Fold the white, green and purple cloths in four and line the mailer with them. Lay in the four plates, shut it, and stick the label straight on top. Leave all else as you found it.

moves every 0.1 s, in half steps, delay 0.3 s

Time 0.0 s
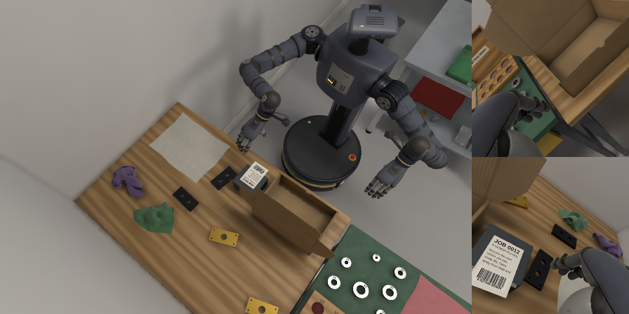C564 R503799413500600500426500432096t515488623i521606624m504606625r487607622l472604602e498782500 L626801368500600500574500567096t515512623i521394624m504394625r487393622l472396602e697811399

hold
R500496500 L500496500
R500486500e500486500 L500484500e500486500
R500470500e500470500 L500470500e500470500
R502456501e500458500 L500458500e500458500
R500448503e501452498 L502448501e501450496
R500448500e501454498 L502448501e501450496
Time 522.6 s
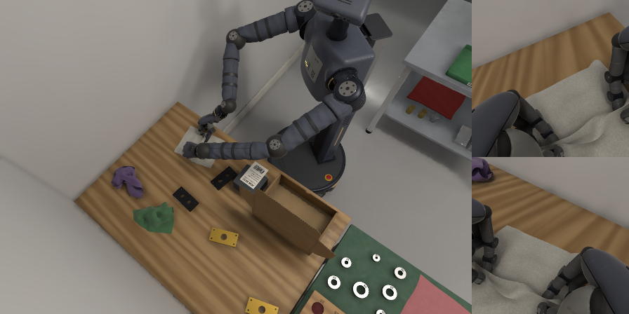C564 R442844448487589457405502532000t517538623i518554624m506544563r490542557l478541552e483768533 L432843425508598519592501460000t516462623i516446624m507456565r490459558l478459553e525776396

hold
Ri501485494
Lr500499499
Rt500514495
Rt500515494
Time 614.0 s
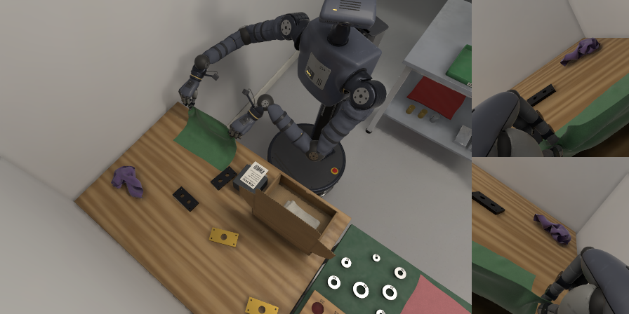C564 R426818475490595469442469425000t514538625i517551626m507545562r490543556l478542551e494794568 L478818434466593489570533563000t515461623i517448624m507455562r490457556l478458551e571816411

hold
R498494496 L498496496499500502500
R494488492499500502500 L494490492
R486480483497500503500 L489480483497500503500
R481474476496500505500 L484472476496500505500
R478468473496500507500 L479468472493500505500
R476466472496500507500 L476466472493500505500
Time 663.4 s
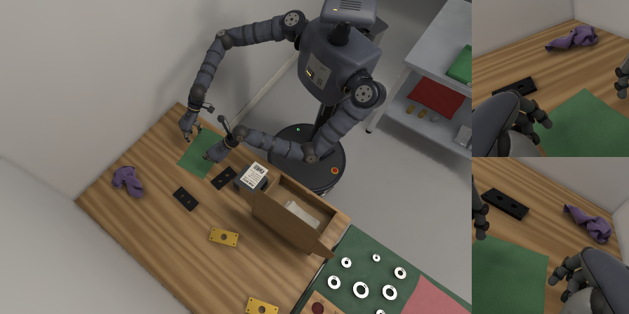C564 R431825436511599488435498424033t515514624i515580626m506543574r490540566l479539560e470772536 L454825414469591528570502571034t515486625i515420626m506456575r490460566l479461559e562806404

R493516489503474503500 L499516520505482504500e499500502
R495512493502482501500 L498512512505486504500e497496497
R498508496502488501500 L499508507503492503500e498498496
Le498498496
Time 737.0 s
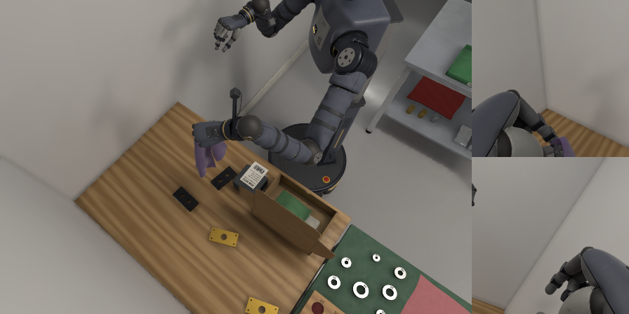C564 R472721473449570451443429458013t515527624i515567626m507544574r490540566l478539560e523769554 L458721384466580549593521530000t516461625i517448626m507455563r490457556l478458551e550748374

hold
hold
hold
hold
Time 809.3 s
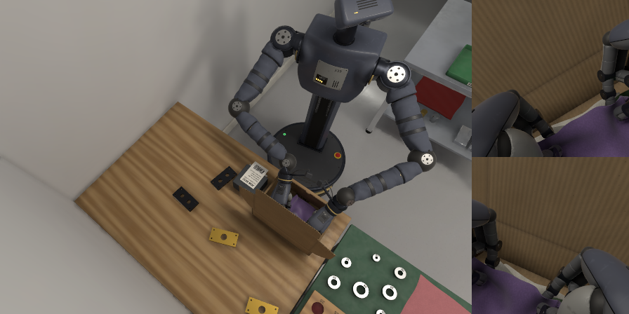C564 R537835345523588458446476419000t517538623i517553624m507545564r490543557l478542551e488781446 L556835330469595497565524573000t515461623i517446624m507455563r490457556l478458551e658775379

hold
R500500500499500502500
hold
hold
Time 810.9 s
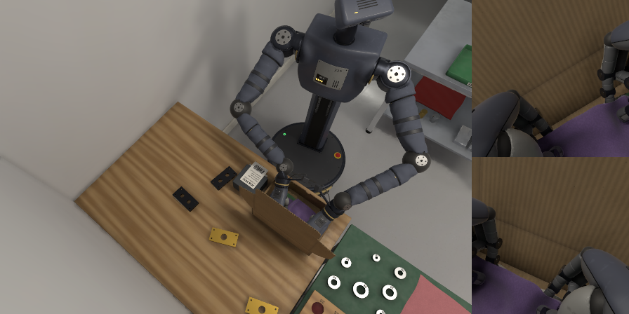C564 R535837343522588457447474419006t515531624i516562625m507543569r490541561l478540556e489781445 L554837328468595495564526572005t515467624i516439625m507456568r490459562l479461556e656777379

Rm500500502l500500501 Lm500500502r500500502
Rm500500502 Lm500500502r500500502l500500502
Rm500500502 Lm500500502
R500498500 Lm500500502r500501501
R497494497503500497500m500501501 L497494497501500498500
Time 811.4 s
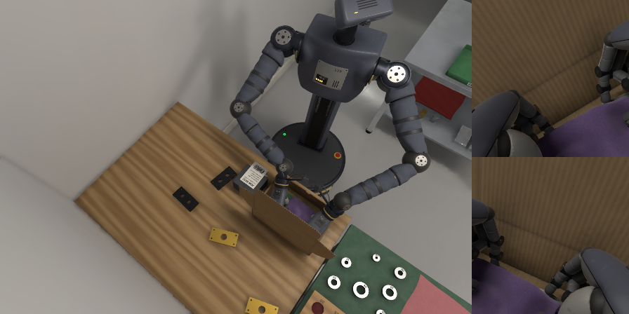C564 R534837343522588457447474419012t515527625i515566625m506543573r490540566l479540560e489781445 L554837328468595495564526572013t515473624i516433626m506457573r490459566l478461559e656777379

R494486495504500495500 L494486492504500498500
R490474494507500495500 L493474489505500497500
R490464494508500496500 L495462490505500494500
R493454499507500498500 L498452496505500494500
R498452509507500501500e484464494 L502450501505500497500
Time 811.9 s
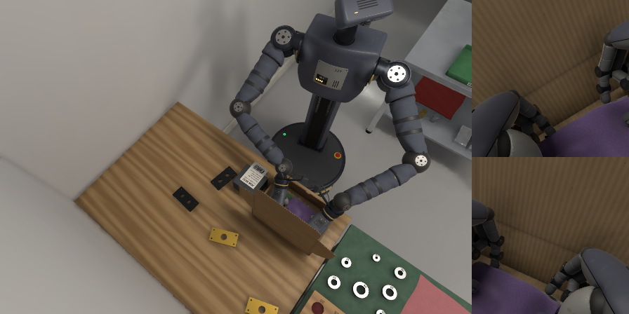C564 R534835342524588459446477419013t515527625i515566625m506544574r490540566l479540560e488779444 L553836327469595497565524573013t515473624i515433626m506457574r490460566l478461559e654774378

R500450513507502504500e484460494 L506452505504500498500
R498450514506502505500e485464496 L509454505503500497500
R497454513506502505500e486468498 L510454506
R496456515505502504500e487470500 L509456508
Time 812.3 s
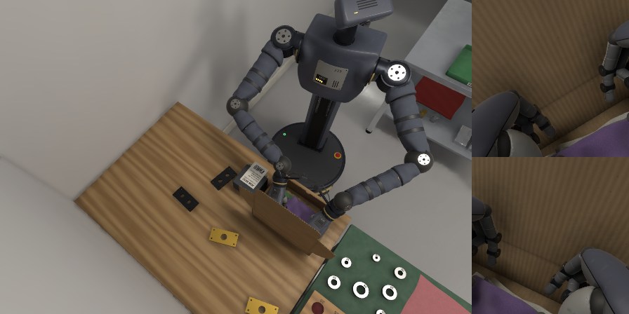C564 R532826343524590464446481418013t515527625i515566625m506544574r490540566l479540560e485771443 L553826326472596500565519573013t515473624i515433626m506457574r490460566l478461559e655768376

R495458519505502504500 L515456507498498499500
R493458523505502507500 L519456508498496499500
R494462526505502507500 L522460511498496499500
R494460526503502505500 L524462512500496497500
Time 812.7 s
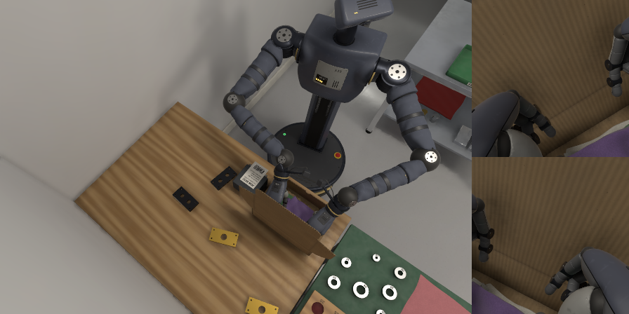C564 R532816346521592467445483418013t515527625i515566625m506544574r490540566l479540560e482765443 L555816328473596501565517574013t515473624i515433626m506457574r490460566l478461559e659763376

R494462529505502507500 L527464512500496497500
R493462533505502507500 L528464510498496499500
R493464539505502507500e482470509 L532464511497494497500e532474509
R492464540505504507500 L535466514498492496500e528476508
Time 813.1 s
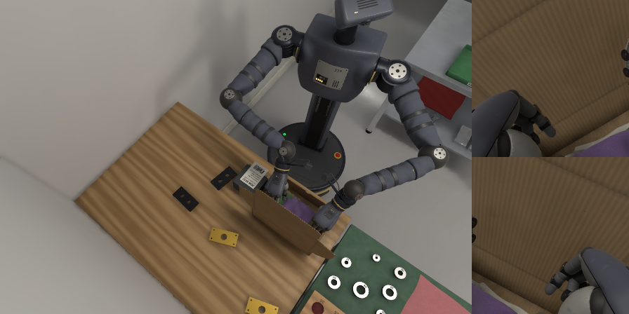C564 R530808352516594469444483419013t515527625i515566625m506544574r490540566l479540560e478760445 L560808330475597499563517576013t515473624i515433626m506457574r490460566l478461559e664759377

R494468542505504507500 L535468514498492496500
R495472540505502507500 L534474513498494496500
R495480530503502505500 L525482508498496496500
R497488519503502503500 L516488506498496499500
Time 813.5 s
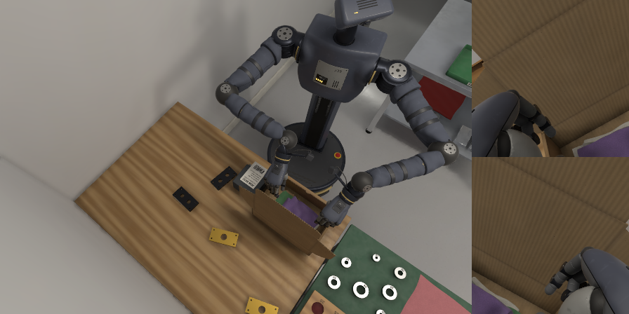C564 R528800360511595472443482420013t515527625i515566625m506544574r490540566l479540560e475755447 L567800332477597496560517578013t515473624i515433626m506457574r490460566l478461559e671755379

R498498509 L507496504500498500500
hold
R500500500
hold
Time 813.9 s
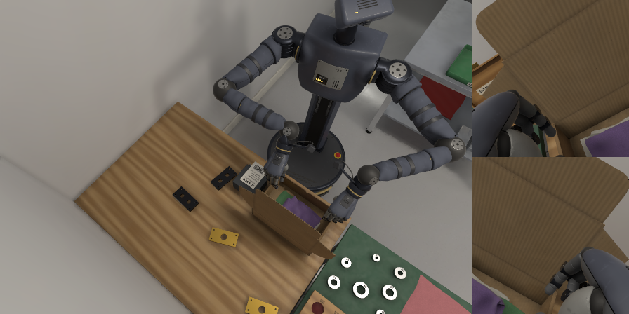C564 R527796366507596474443483420013t515527625i515566625m506544574r490540566l479540560e473753448 L572796334478597494557518580013t515473624i515433626m506457574r490460566l478461559e675754380

Ri500501500
Rt500496500i500506501m500500504r500500501 L500498500
Rt500484502i500519502m499501520r500497512l501498505
Rt500471501i501529501m498522542r498512541l501500525
Rt500467498i505530498m497555544r496546553l497524545
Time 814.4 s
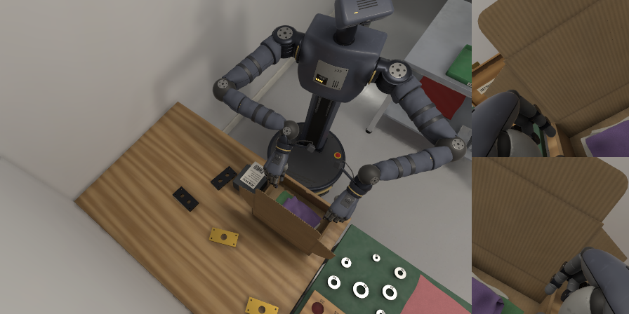C564 R527796366507596474443483420014t515526625i515568626m506544575r490540566l479540560e473753448 L573797334479597494557517580013t515473624i515433626m506457574r490460566l478461559e675754380

Rt500476496i504519496m499552527r497564538l492558538
Ri504509498m500534507r500546514l492561515
Rm500517500r501525499l496535497
Rr500511498l500512495
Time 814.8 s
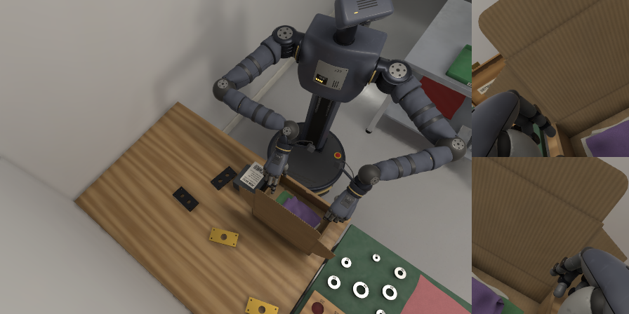C564 R527796366507596474443483420088t515492624i519601626m504590626r487581622l475564608e473753448 L573796334479597494557517580013t515473624i515433626m506457574r490460566l478461559e674754380

Rl501506497
R499500502t500509502i500493501m500496500r500496500l501500500
R493500505502496501500t500517502i500485501m500488500r500488500l500493503 L506500502500498500500
R484500510502492501500i500486501r500488500l500492504 L513500503500496500500
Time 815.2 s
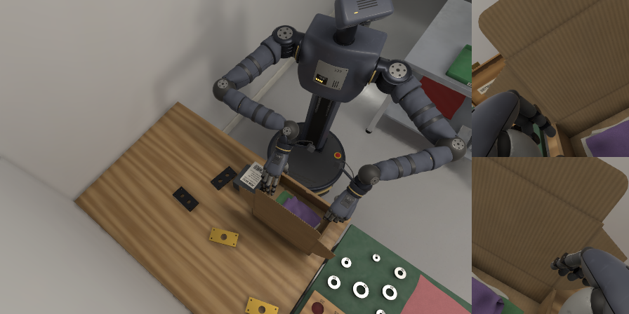C564 R527796366507596474443483420096t515487623i521605624m504606626r487607622l472602604e473753448 L573796334479597494557517580013t515473624i515433626m506457574r490460566l478461559e674754380

R470500520503484503500t500506500i500496500m500489500r500489500l500494503 L529498506500492500500
R457500529506476502500t500502500i500497500m500496500r500495500l500495502 L542496509498488499500
R450500531506474502500t500501500m500495500r500497500l500497501e454484563 L546494510498488499500
R449500530505472504500t500504500i500499500m500501500r500499500l500498501e459484565 L546492510501488498500
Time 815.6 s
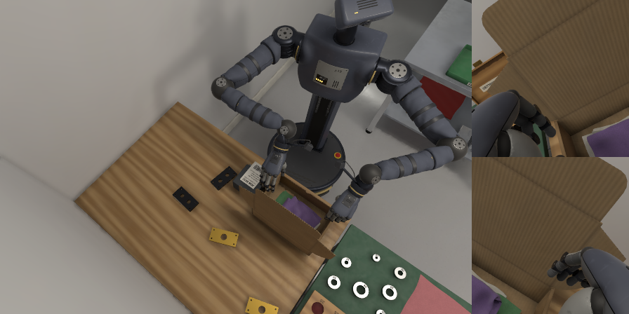C564 R524796368508597476448483416074t515503625i521591626m504593626r487593622l472595607e470752452 L576796334479597493555517582013t515473624i515433626m506457574r490460566l478461559e677754381

R448500527505472504500t500501500i500499500m500498500e463486566 L549494507501486498500
R450502526506472502500t500504500i500497500e467486564 L549496507498486499500
R452502525506472502500t500499500i500499500 L548498509498486499500
R452502525505472504500t500505500i500498500 L546498510501488498500
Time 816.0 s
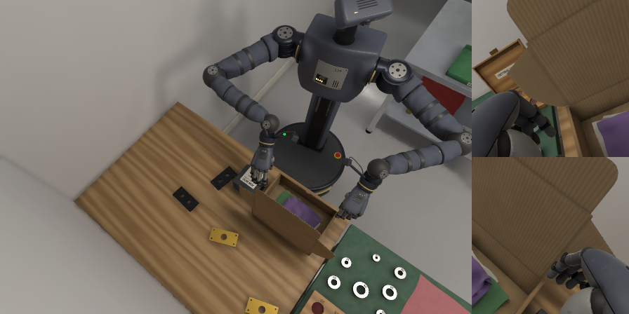C564 R513796375509598482467486407069t515506625i521589626m504591626r487590622l472592608e461749466 L586795336480598491546517587013t515473624i515433626m506457574r490460566l478461559e685752386

R452504522505472504500t500498500i500502500 L546494507501488498500
R454508521506472505500 L548496509501486498500
R453506518503472505500 L548496509500486497500
R455506517503472505500 L550496509500488497500
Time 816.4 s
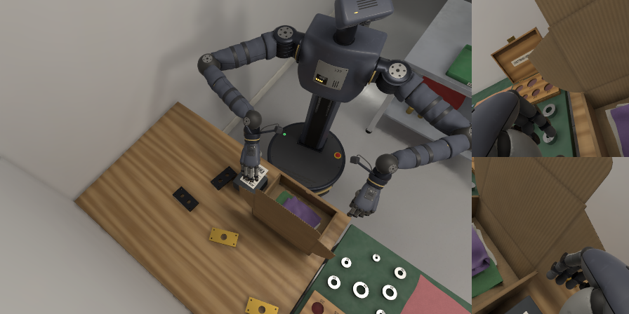C564 R503797381510599488488489401065t515508625i521587626m504589626r487590622l472591609e456747478 L597794338482598489538517591013t515473624i515433626m506457574r490460566l478461559e691751392

R455510517505472504500 L549496510500488500500
R456512515505472504500 L549496510500488500500
R454516514502472504500 L548496509500488497500
R454520514502470504500e497504516 L546496507500488497500
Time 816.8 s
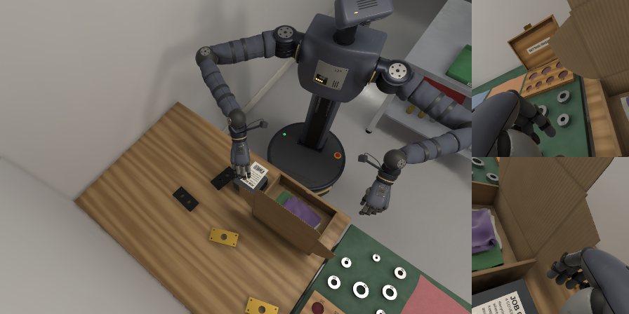C564 R493799385509599493509492401069t515505625i521589626m504589626r487590622l472591609e454746485 L607794339484598487529517594013t515473624i515433626m506457574r490460566l478461559e698749398

R456526512502470504500e498506512 L547498506500486500500
R457530511502472507500 L549498507500486500500
R458534509502472507500 L549498510500488497500
R459534508502470504500 L548496509500488497500
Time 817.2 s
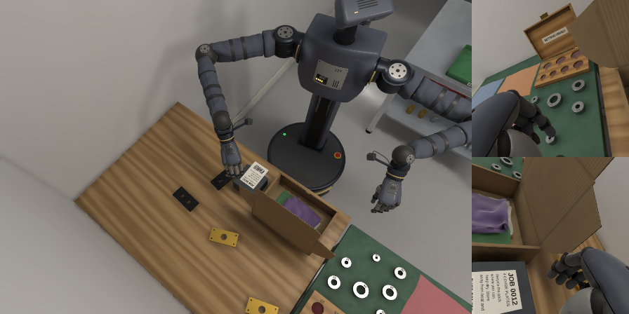C564 R483803388507600496530494405069t515505625i521589626m504589626r487590622l472591609e454747489 L618793341486598485520517596013t515473624i515433626m506457574r490460566l478461559e704746405

R458538506502470504500 L545496509501488498500
R458540504500472506500 L546494507500488500500
R459542502500472506500 L545494506500488500500
R463542500500474506500 L540496508501488498500
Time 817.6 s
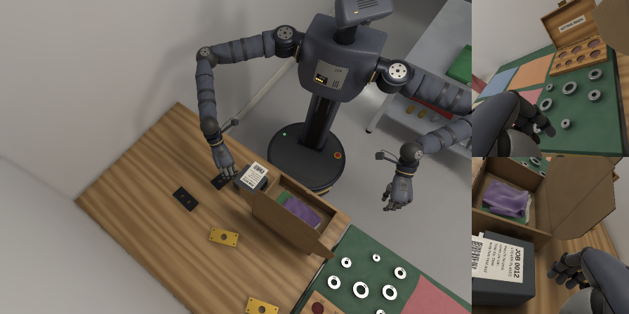C564 R474811390504600499550497413069t515505625i521589626m504589626r487590622l472591609e454751488 L628792343489598484511517598013t515473624i515433626m506457574r490460566l478461559e708744412

R473530498502480504500 L529498506500492497500
R483518499500488503500 L519500503498496499500
L510500501500498500500
hold
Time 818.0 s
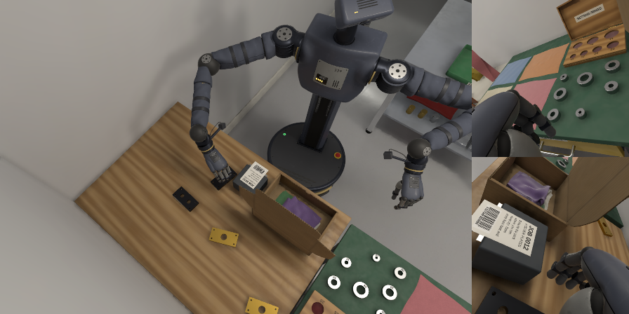C564 R466819390501600500565499424069t515505625i521589626m504589626r487590622l472591609e456756483 L636791344491598483503517598013t515473624i515433626m506457574r490460566l478461559e711742418

hold
hold
R498506499
R498514499
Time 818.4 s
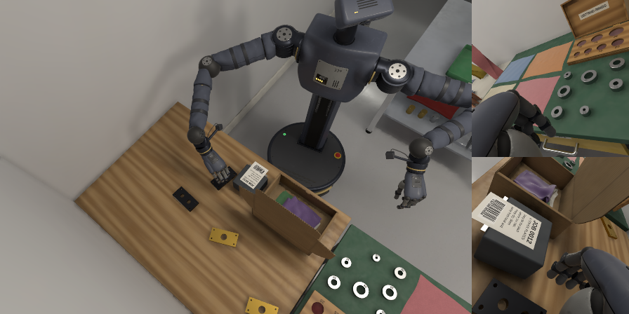C564 R465820390500600500567500425069t515505625i521589626m504589626r487590622l472591609e456757482 L638791344491598483502517598013t515473624i515433626m506457574r490460566l478461559e712741419

R500526500500498500500
R500536500
R503544500e505514491
R503548500e505514491
R501548498
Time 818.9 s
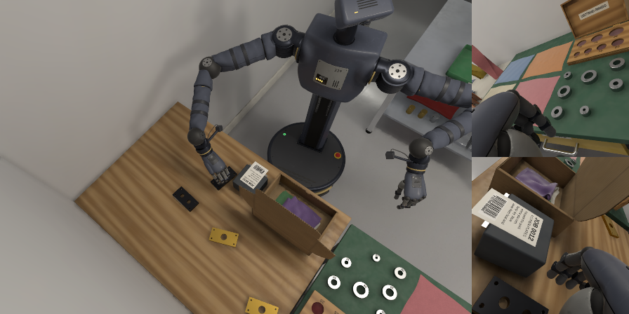C564 R465824390500600500567500426069t515505625i521589626m504589626r487590622l472591609e457759481 L638791344491598483502517598013t515473624i515433626m506457574r490460566l478461559e712741419

R500548500
R499546502
R500542503
R502530501
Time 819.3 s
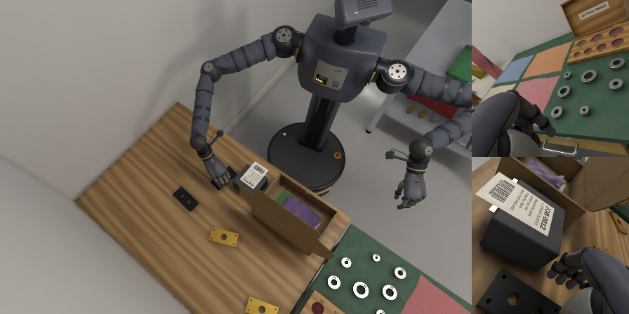C564 R466834389500600500567500426069t515505625i521589626m504589626r487590622l472591609e458764479 L638791344491598483502517598013t515473624i515433626m506457574r490460566l478461559e712742419

R502518501
hold
R500502500
hold
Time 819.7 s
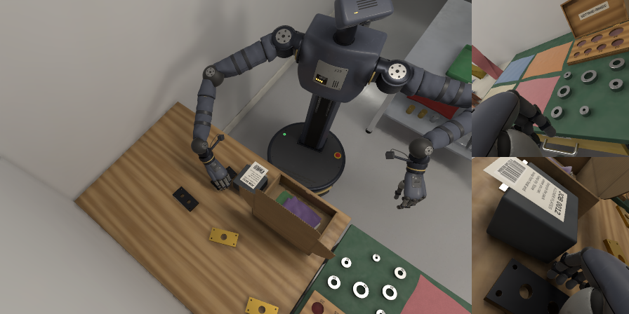C564 R466842390500600500567500426069t515505625i521589626m504589626r487590622l472591609e460767478 L638791344491598483502517598013t515473624i515433626m506457574r490460566l478461559e712742419

hold
Rt500502500i500497500m500496500r500496500l500496501
Rt500503500i500496500m500495500r500495500l500495501
Ri500496500m500495500r500495500l500495500
Rt500503500i500496500m500495500r500495500l500496500
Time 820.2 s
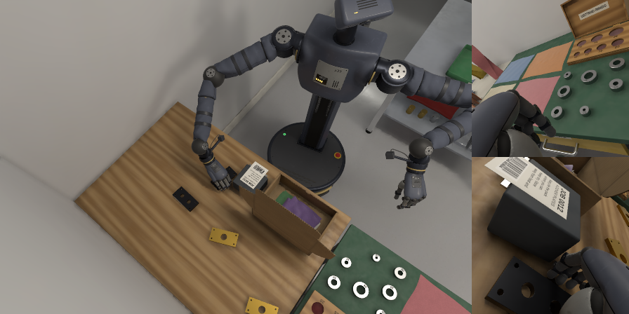C564 R466843390500600500567500426068t515505625i521588626m504588626r487589622l472590609e460767478 L638791344491598483502517598013t515473624i515433626m506457574r490460566l478461559e712742419

Ri500496500m500495500r500495500l500497500
Rt500503500i500496500m500499500r500495500l500496500
Rt500503500i500495500r500495500l500496500
Rt500503500i500495500r500495500l500496500
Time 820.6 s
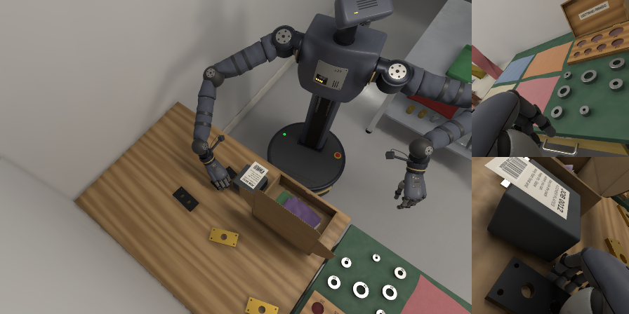C564 R466843390500600500567500426059t515509625i521583626m504582626r488582622l472583610e460767478 L638791344491598483502517598013t515473624i515433626m506457574r490460566l478461559e712742419

Rt500504500i500498500m500498500r500499500
Rt501517498i500493499m500494499r500498500
Rt502529495i500487498m500491498r500496499
Rt502532493i500484497m500492498
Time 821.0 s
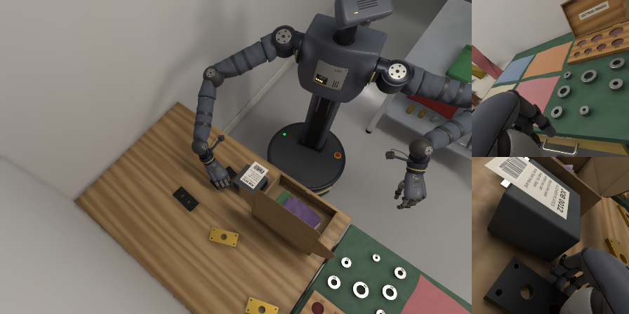C564 R466843390500600500567500426056t515509625i521580626m504582626r487579622l472578610e460767478 L638791344491598483502517598013t515473624i515433626m506457574r490460566l478461559e712742419

Rt501533493i500481497m501489498r500495499l500498500
Rl500496500
hold
hold
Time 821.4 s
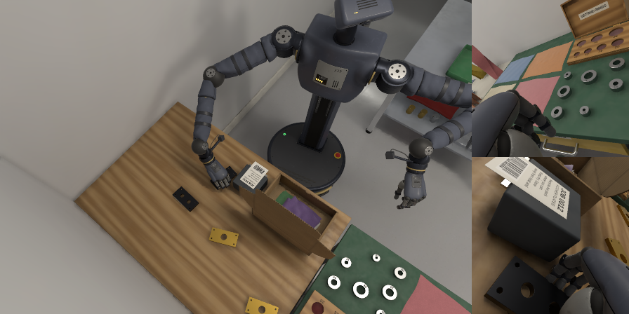C564 R466843390500600500567500426052t516512625i521579626m504579625r487579622l472577610e460767478 L638791344491598483502517598013t515473624i515433626m506457574r490460566l478461559e712742419

R500492500
R499480502
R497460503
R499446504
R500434503e487462512
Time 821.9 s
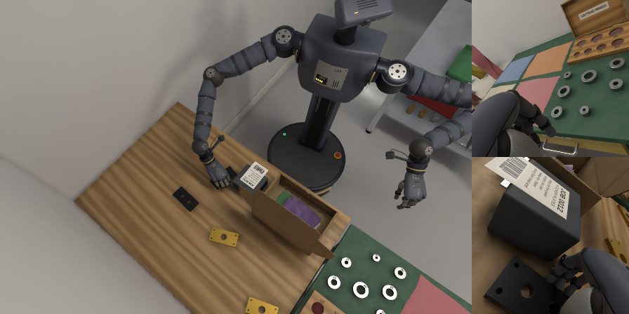C564 R466842390500600500567500426052t516512625i521579626m504579626r487579622l472574610e459767479 L638791344491598483502517598013t515473624i515433626m506457574r490460566l478461559e712742419

R500434503
R502434501
R506440505
R514446502
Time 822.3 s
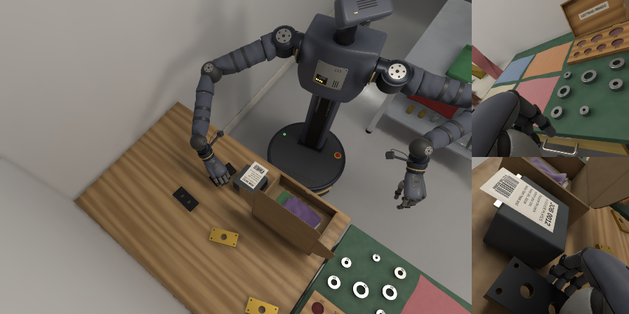C564 R465830390500600499567500426052t516512625i521579626m504579626r487579622l472574610e457760481 L638791344491598483502517598013t515473624i515433626m506457574r490460566l478461559e712742419

R523454501502498501500
R538460495502496501500
R552464489500494500500
R563468485501494498500e503480481
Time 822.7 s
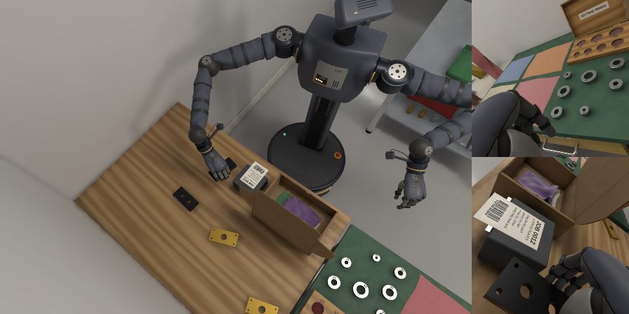C564 R467818391500600500567500426052t516512625i521579626m504579626r487579622l472574610e456755484 L638791344491598483502517598013t515473624i515433626m506457574r490460566l478461559e712742419

R568474481501494498500t500533492r501495499
R565482476500492500500
R559490474500492500500
R554496473498494499500
